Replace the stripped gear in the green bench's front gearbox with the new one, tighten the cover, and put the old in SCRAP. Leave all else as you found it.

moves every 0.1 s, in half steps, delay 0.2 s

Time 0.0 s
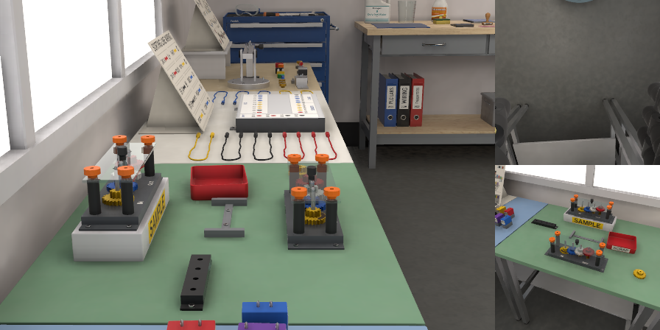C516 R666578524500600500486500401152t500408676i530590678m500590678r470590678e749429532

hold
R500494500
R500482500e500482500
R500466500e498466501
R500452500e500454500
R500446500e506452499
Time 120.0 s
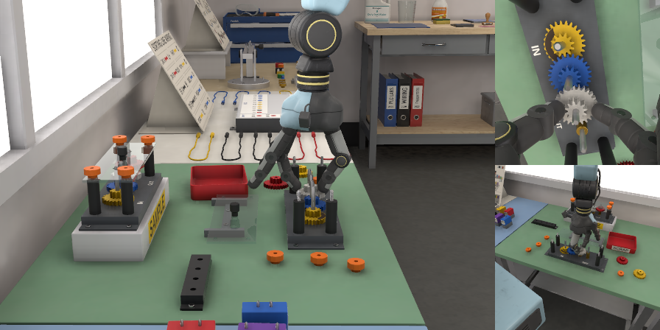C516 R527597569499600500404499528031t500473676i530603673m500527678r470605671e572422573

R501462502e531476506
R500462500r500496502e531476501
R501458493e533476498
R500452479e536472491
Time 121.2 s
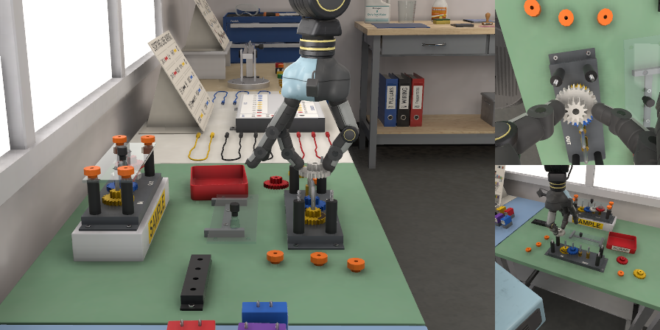C516 R527580539498600500402498520031t500473676i530602674m500527678r470595676e583410559

R498516389497490499500
R498524389500490500500e468524442
R499534391500488500500e463530438
R498546398498490501500e457538435
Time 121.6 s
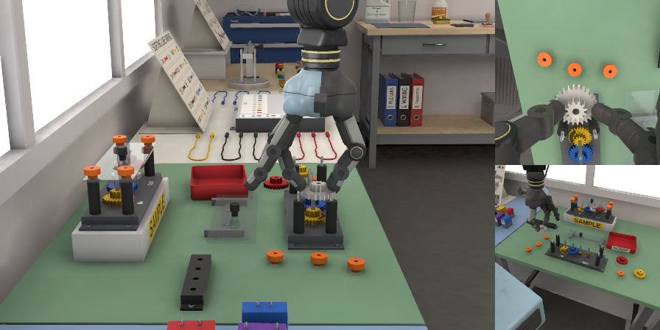C516 R526582515499600499401499513031t500473676i530602674m500527678r470595676e579413546

R499562411498492501500
R498578428498492501500
R499580450498492501500
R499572473498494501500
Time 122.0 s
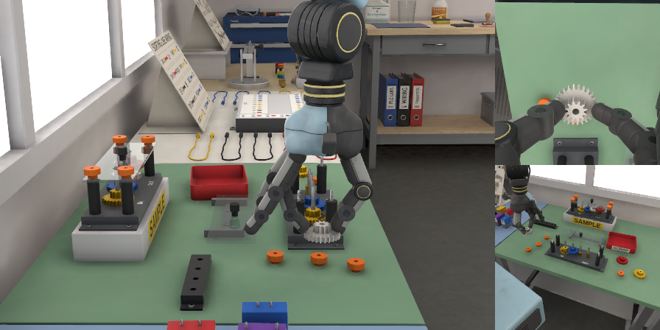C516 R525593495499600500400499506031t500473676i530602674m500527678r470595676e570420532

R500554491
R500536500
R500520500
hold
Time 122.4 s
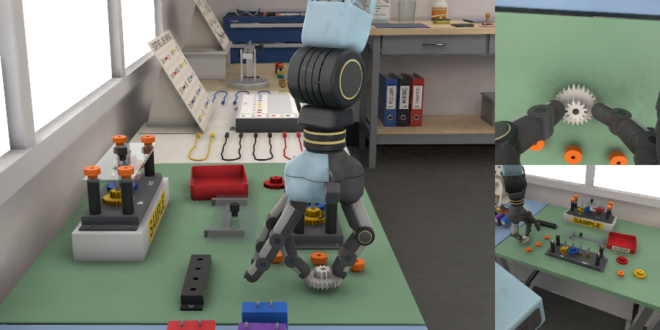C516 R525607490499600499400499503031t500473676i530602674m500527678r470595677e561431523

hold
hold
hold
Rt500507498i500503498m500486496r500503498
Rt500502499i500514491m500493498r500514492
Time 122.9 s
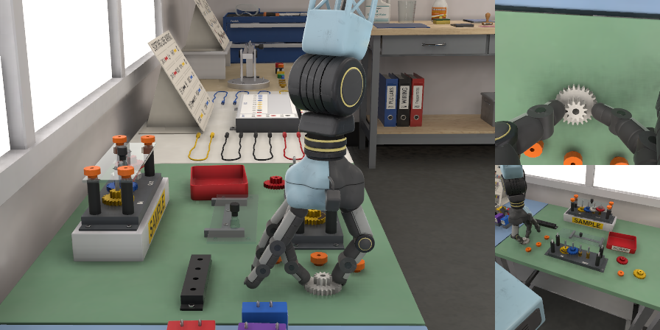C516 R525608489499600499400499503031t500473676i530602674m500527678r470595677e560433521

Rt500495500i500521485m500502499r500517491
Rt500493500i500518486m500505500r500521486
Rt500493500i500510492m500506500r500517488
Rt500496500i500505496m500504500r500513490
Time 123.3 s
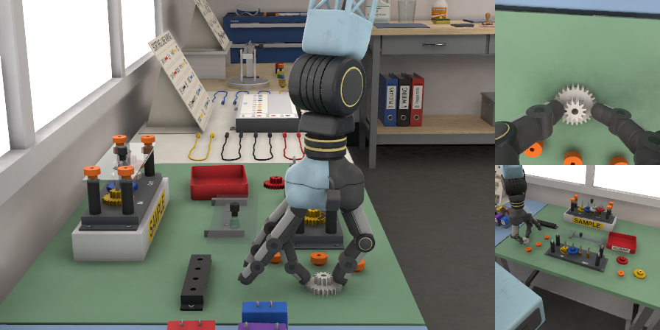C516 R525608489499600499400499503031t500472676i530611668m500526678r470606670e560433521

Ri500503497
Ri500505496
Ri500505495
hold
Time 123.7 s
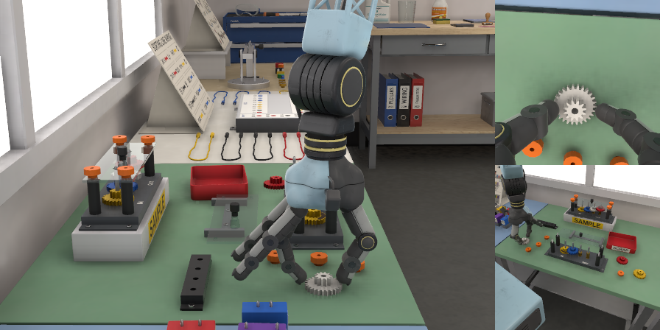C516 R525608490499600499400499503043t500466676i530619662m500532678r470624658e560433521

hold
R500478500
R501454502
R502428515
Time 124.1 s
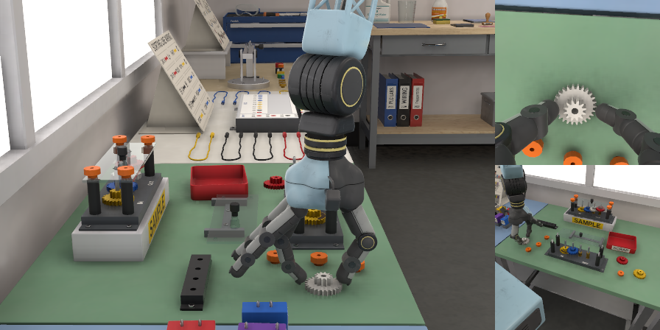C516 R525608490499600499400499503043t500466676i530624657m500532678r470624658e560433521

R501416531
R500422562
R503436588
R502458606502500499500
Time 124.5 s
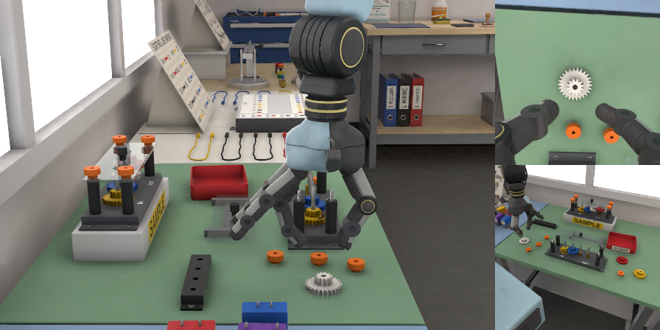C516 R525593494498600499400498503043t500466676i530624657m500532678r470624658e567424528

R503472613e527476581
R503486615e520484581
R502494618
R504498617
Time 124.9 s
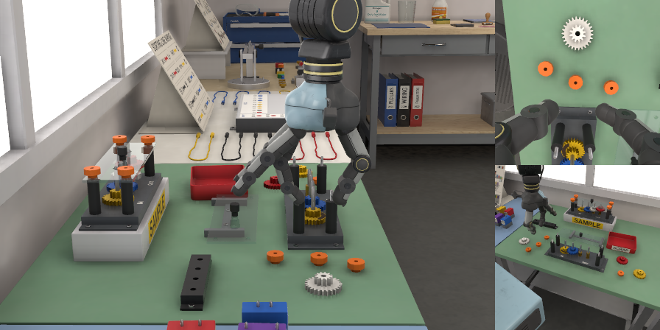C516 R526585516498600499400498502043t500466676i530624657m500532678r470624658e575415544

R503498615
R504500617
R503504615
R504518597
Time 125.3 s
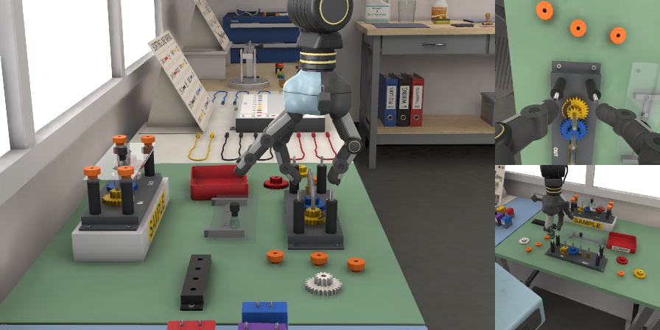C516 R527584540499600499400499502043t500466676i530624657m500532678r470624658e579414559

R502534572
R501542538
R501540513
R500524500
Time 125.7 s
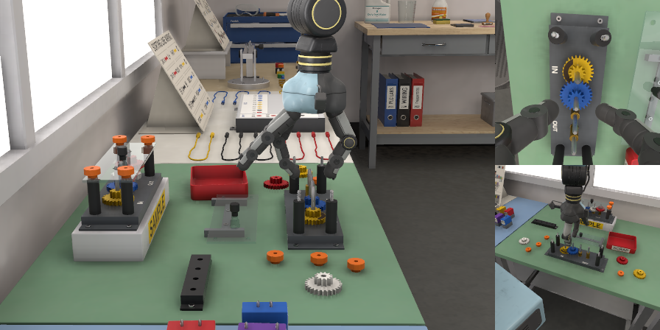C516 R527589558499600499400499502043t500466676i530624657m500532678r470624658e579416571

hold
hold
hold
R500512500501514502500
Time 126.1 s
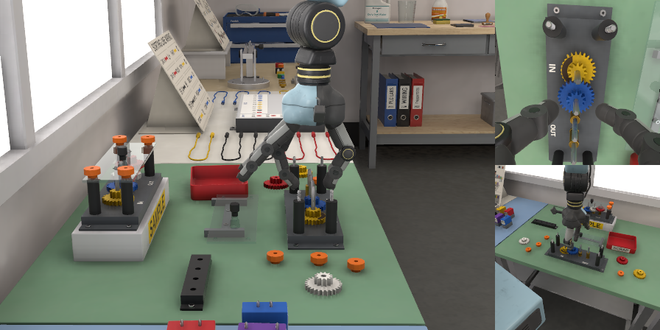C516 R527593559499600499400499503043t500466676i530624657m500532678r470624658e575419571

R501522502501530502500
R501526502500536500500
R501524502502534499500
R500522500502520499500
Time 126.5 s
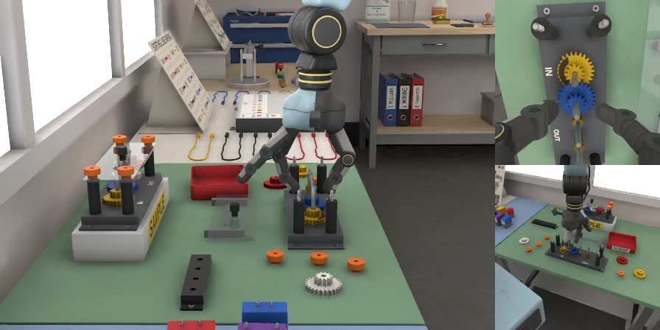C516 R527596559498600500401498516043t500466676i530624657m500532678r470624658e573420569

R501520497500508500500
hold
R501504502
hold
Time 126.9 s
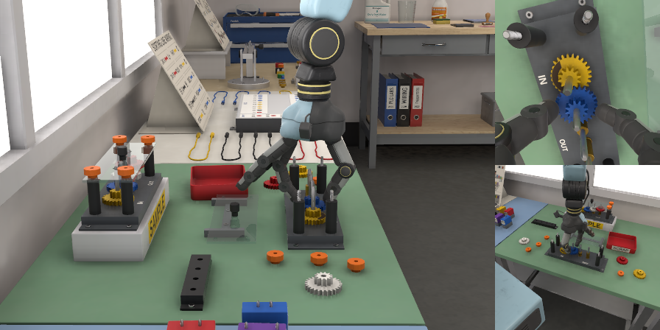C516 R527601559499600500404499529043t500466676i530624657m500532678r470624658e568423565

hold
Rt500502500m500499500
Rt500505500m500496500
hold
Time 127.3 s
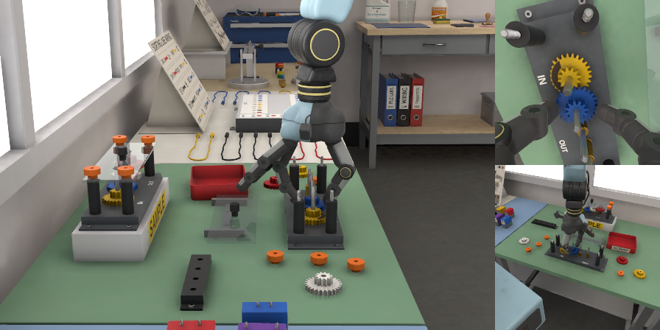C516 R527601559499600500404499529043t500466676i530624657m500532678r470624658e568423565

Rt500505500m500496500
Rt500505500m500496500
Rt500505500m500496500
Rt500505500m500501500
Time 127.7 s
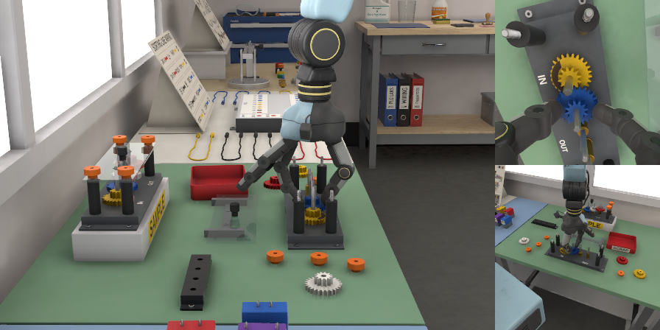C516 R527601559499600500404499528034t500471676i530624657m500528678r470624658e568423565

Rt500501500m500499500
R500500500t500503499i500498502m500493498r500499500
Rt500506498i500495505m500487497r500496503
Rt500508497i500493506m500485495r500492506
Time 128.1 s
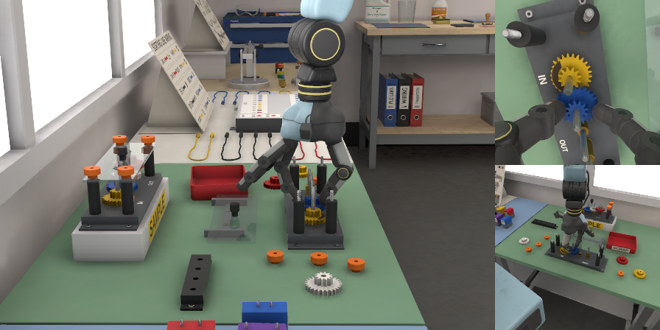C516 R527601559499600500404499528031t500474676i530624657m500528678r470624658e568423565

Ri500492506r500493505
Ri500492506r500495503
Ri500492506r500499501
Ri500492505r500501499
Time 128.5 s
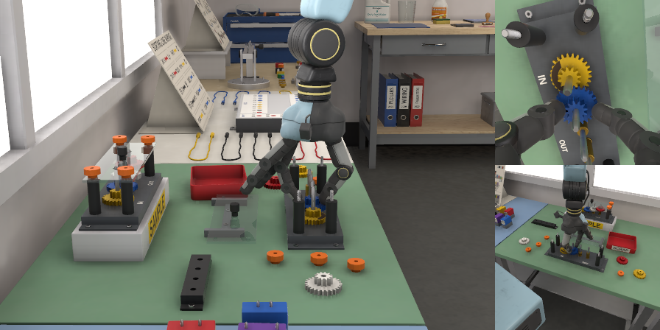C516 R527601559499600500404499528031t500473676i530616664m500527678r470609669e568423565

R500498500i500492505
R500486500i500492505r500501499
R500470500i500492505r500496502
R500462500i500492505r500495503
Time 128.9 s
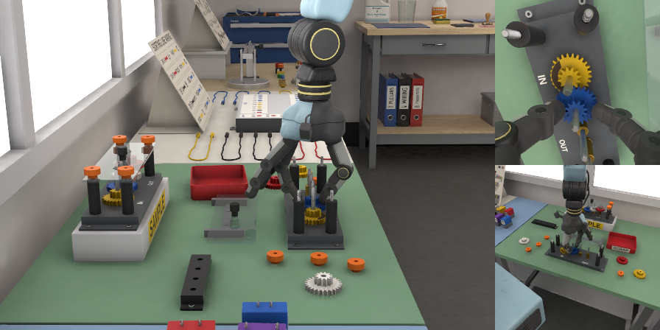C516 R527601559499600500404499528031t500473676i530608669m500527678r470607670e568423565

R501460502i500494503r500494503e532476512
R500462500r500495503e532476512
R500460500e533476509
R500458500500498500500i500498501r500496502e535476506
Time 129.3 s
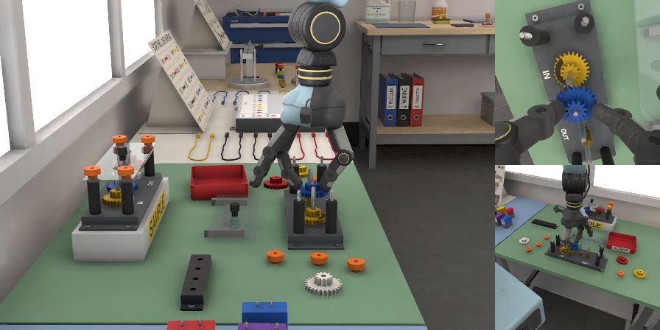C516 R527593559498600500404498528031t500473676i530598675m500527678r470602673e574419566

R497454495500494500500i500498501r500498501e535476506
R482456471500476500500
R463460443500454500500r500499500
R449476416499432498500
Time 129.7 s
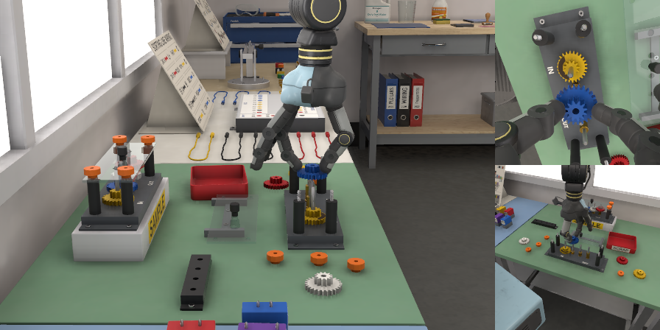C516 R527584558498600501403498525031t500473676i530596676m500527678r470599675e581413568

R440490405499416498500
R438502402499406498500i500499500r500497501
R437508400500400500500
R440516401500396500500
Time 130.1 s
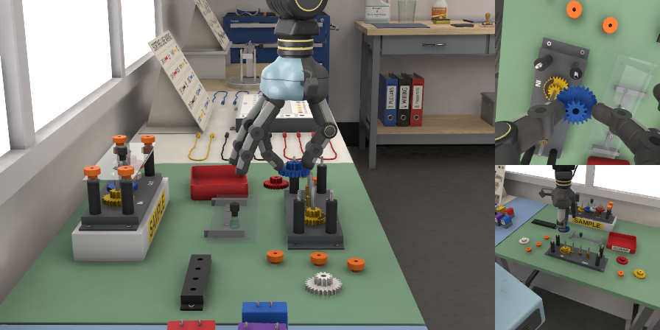C516 R516579541499600500404499473031t500473676i530596676m500527678r470597675e579415567

R441524402500396500500e430568510
R444540408498398501500
R446554416498402501500
R456572430498408501500
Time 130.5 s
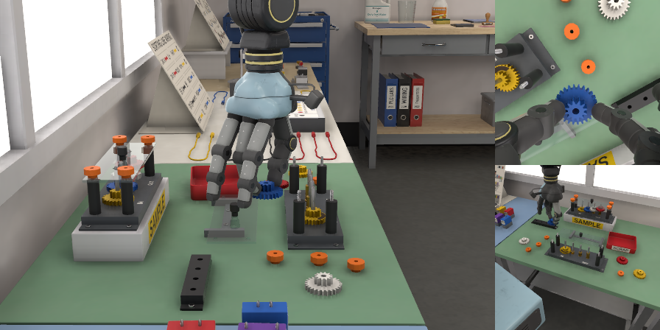C516 R503583520501600500448500415031t500473676i530595676m500527678r470595676e566426568

R467586445500420500500
R482584469501438502500
R493570483499458503500
R500546496499478503500
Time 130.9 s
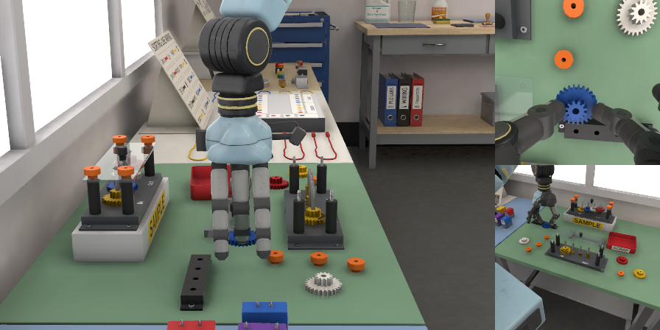C516 R495599507502600500508500400031t500473676i530595676m500527678r470595676e549445568

R499530503499492503500
R501514502
R502504499
hold
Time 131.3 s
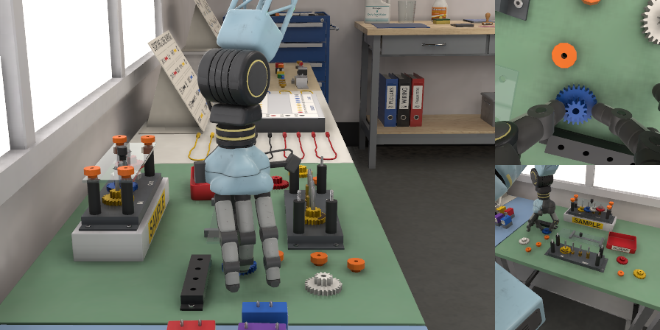C516 R494608506501600500523500403031t500473676i530595676m500527678r470595676e544454566

hold
Rm500486496
Rt500505498i500508496m500490497r500507496
Rt500498499i500517491m500498499r500517491
Rt500494500i500522487m500504500r500523487
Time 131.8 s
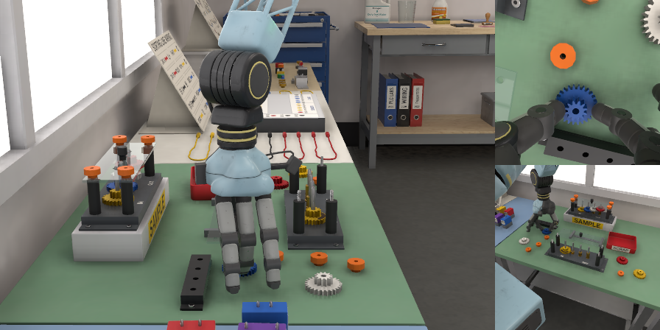C516 R494608506501600500523500403031t500473676i530595676m500527678r470595676e544454566

Rt500493500i500519487m500505500r500520487
Ri500514489r500514489
Ri500509492r500508493
Ri500505496
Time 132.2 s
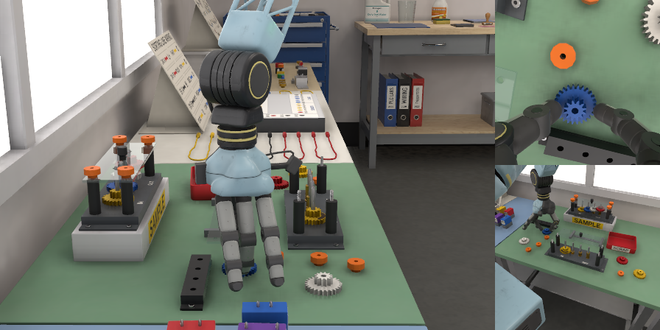C516 R494608506501600500523500403039t500468676i530618663m500530678r470619662e544454566

Rr500504496
hold
hold
R500480500
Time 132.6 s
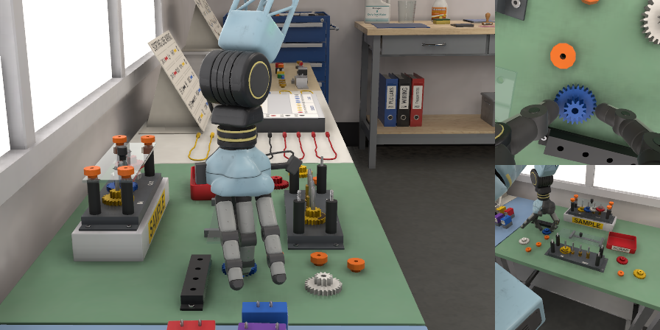C516 R494608506501600500523500403042t500466676i530625656m500532678r470622659e544454566

R501454502500504500500r500504496e518476515
R509426511500526500500e535448517
R520416528499552498500
R536420548499576498500r500503497
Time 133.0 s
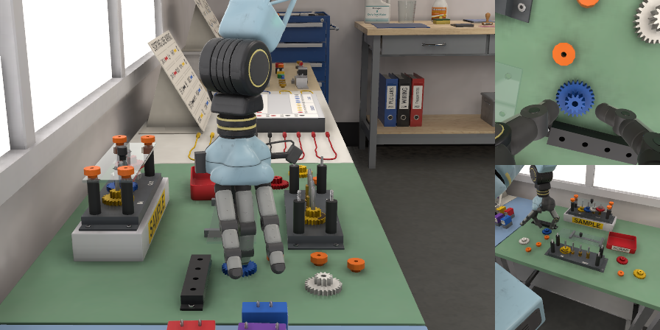C516 R494604506500600500522500402043t500466676i530625657m500532678r470622659e546451567

R552436569499594498500
R561454585500606500500
R566470589500610500500r500503497
R569484590500610500500
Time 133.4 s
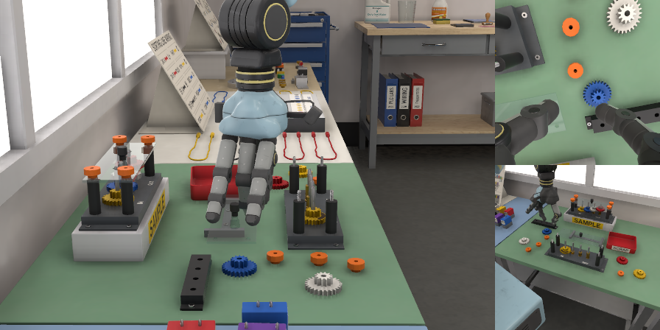C516 R503587517500600499463499407043t500466676i530625657m500532678r470621660e558434569

R570492592499608498500
R571498593499600498500
R567506591500590500500r500503497e540468498
R552530569502564499500
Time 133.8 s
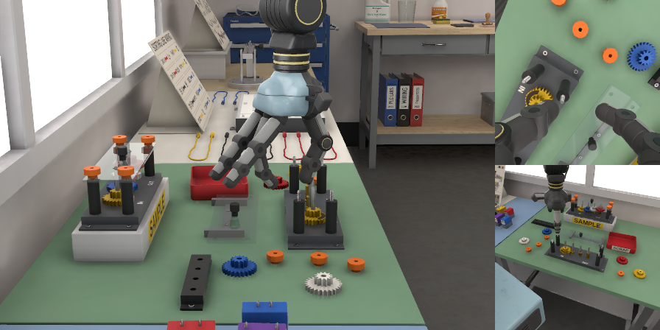C516 R517584536499600499408498462043t500466676i530625657m500532678r470621661e573419566

R533552543502538499500
R513558520502516499500r500503497
R504546507
R501526502r500503497
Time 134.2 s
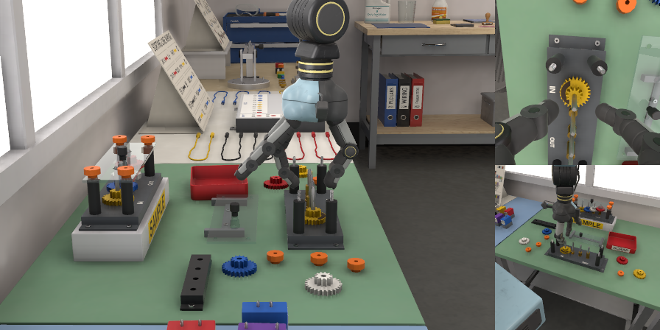C516 R527591549498600500400498503043t500466676i530625657m500532678r470619662e576417565

R500510500r500506495
hold
Rr500505496
R500500500500496500500r500503497
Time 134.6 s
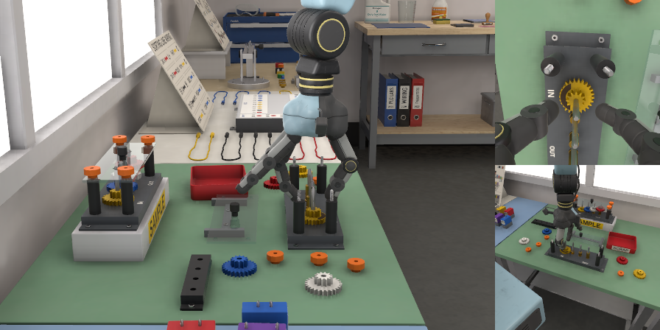C516 R527596549498600500400498503043t500466676i530625657m500532678r470620661e571420563

R500510500500484500500
R500520500500472500500
R500526500500466500500
R500526500500468500500
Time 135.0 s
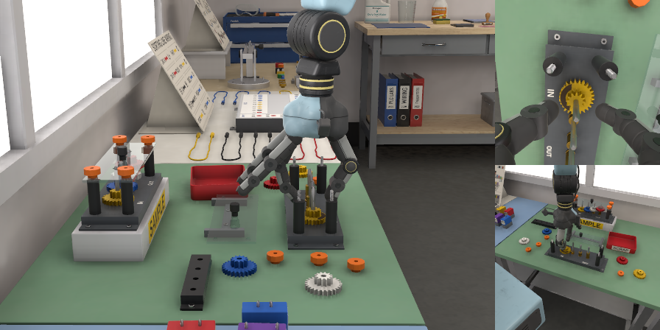C516 R527597549498600500400498495043t500466676i530625657m500532678r470624657e570421564

R503522501500480500500
R503518501500492500500
R500510500
hold
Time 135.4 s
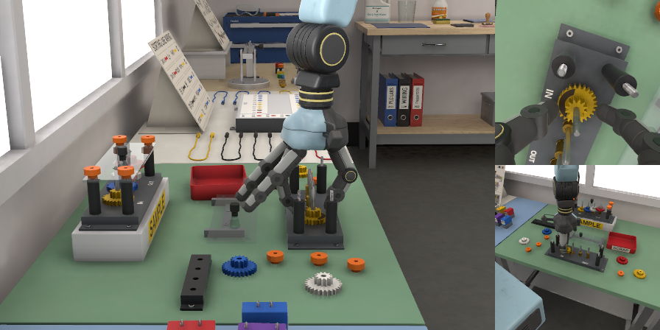C516 R527603549499600500403498477043t500466676i530625657m500532678r470625657e566425565

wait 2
Rt500503500m500497500
Rt500504500m500495500
Rt500504500m500495500
Rt500504500m500495500
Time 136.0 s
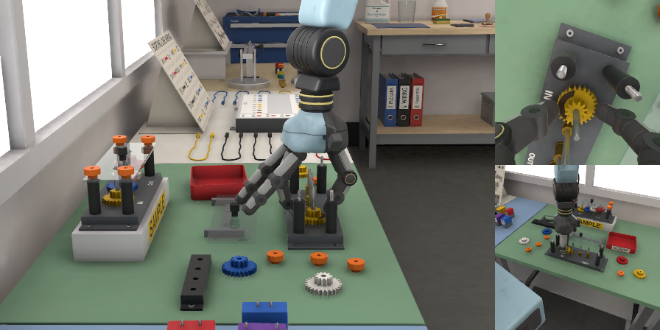C516 R527603549498600500403498477040t500467676i530625657m500531678r470625657e565426565

Rt500504500m500495500
Rt500504500m500499500
Rt500504500
Rt500504500
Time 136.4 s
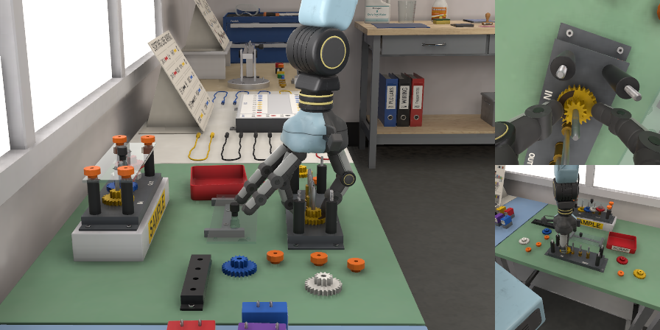C516 R527603549498600500403498477032t500471676i530625657m500527679r470625657e565426565

Rt500501500m500496499
Rt500503499i500498502m500490497r500496503
Rt500506498i500493506m500485496r500493506
Rt500507497i500491508m500484495r500492506
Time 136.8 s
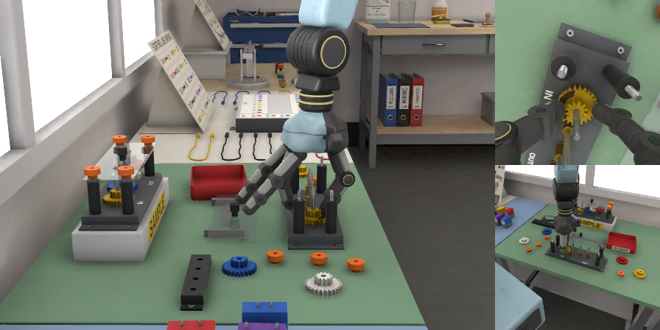C516 R527603549498600500403498477031t500474676i530625657m500527679r470625657e565426565

Ri500491507m500485495r500492506
Rt500507498i500492506r500492506
Ri500493505r500492505
Rr500492505
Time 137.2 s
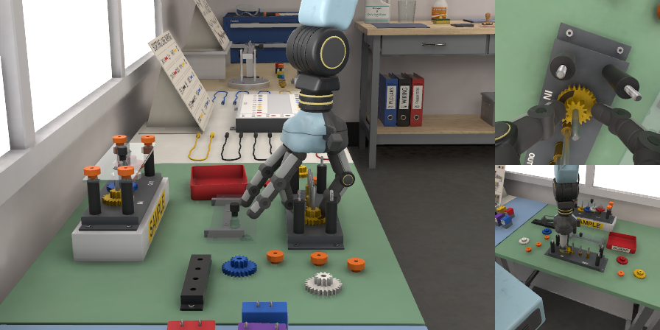C516 R527603549498600500403498477029t500474675i530616665m500526679r470616664e565426565

Rr500492505
R501492502i500501499r500492505
R501478502r500492505
R502466499r500491504
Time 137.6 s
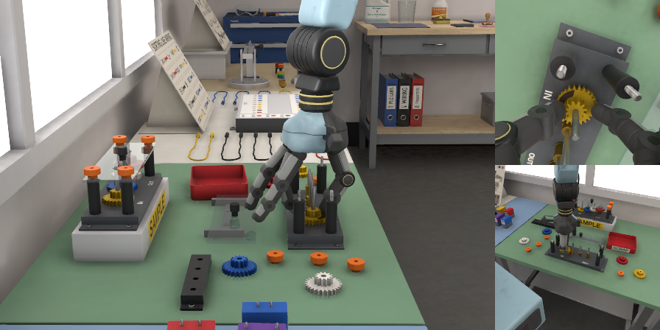C516 R527603549498600500403498477029t500474675i530606671m500527679r470605671e565426565

R502462499
R500464500
R500462500
R501462502
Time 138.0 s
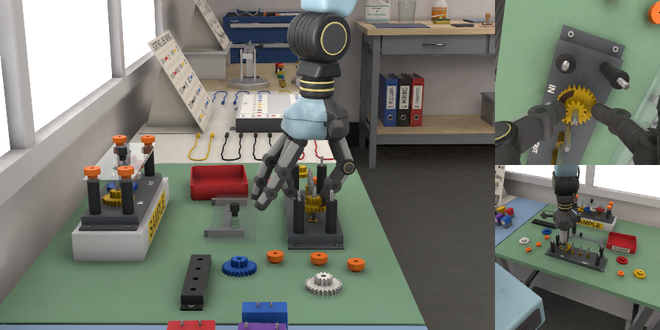C516 R527597549498600500403498477029t500474675i530603673m500526679r470595675e570422566

R500462500
R497460502499502498500
R494452506500506500500
R482452526500516500500
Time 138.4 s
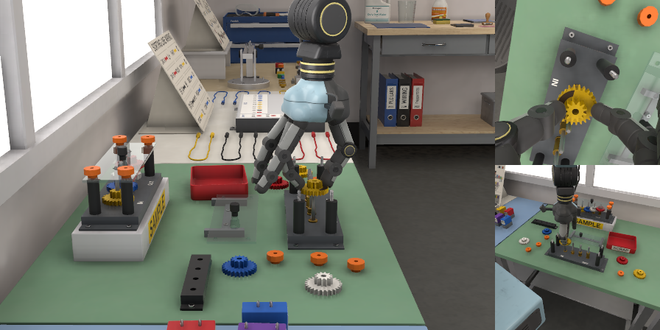C516 R527589549498600500403498477029t500474675i530603673m500526679r470595675e576417568

R464462554500532500500
R445478581499548498500e504508539
R435492593499560498500e489518538
R434498594500568500500e480522530
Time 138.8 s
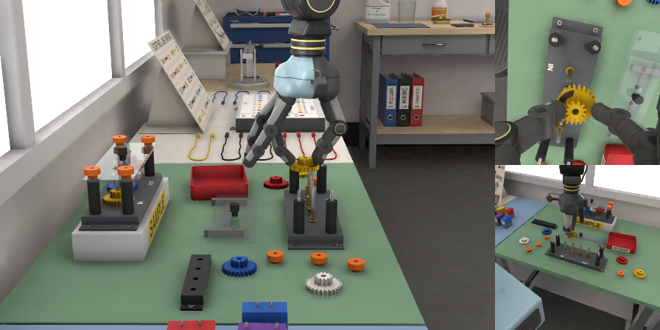C516 R522580557498600500400498493029t500474675i530603673m500526679r470595675e583413571

R435500593500572500500e477522520
R435500593500574500500e474524515
R434500594501576502500e472528511
R434500594501578502500
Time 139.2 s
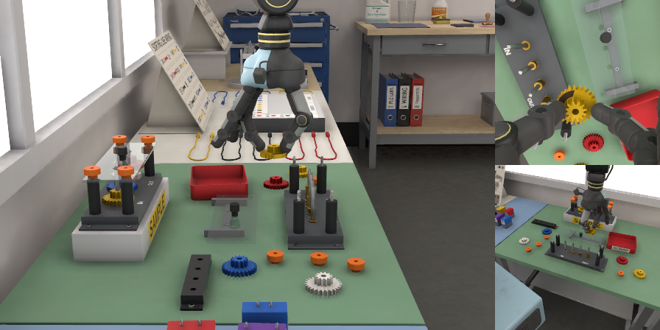C516 R509579576499600500409499542029t500474675i530603673m500526679r470595675e579417578

R434500594501576502500
R436506595503574501500
R435514593503570501500
R439526584501562502500
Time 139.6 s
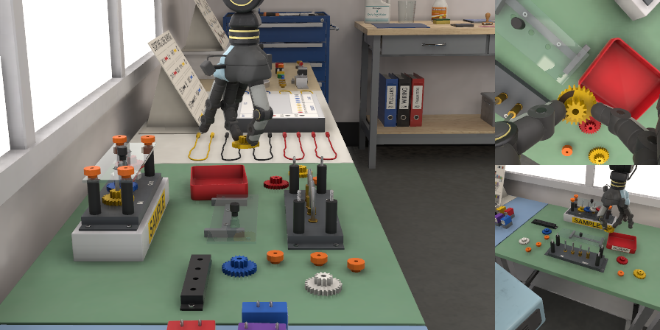C516 R495580596500600500445499583029t500474675i530603673m500526679r470595675e573424581

R448542575501552502500
R464548554501540502500
R479546528501526502500
R492532511503514501500
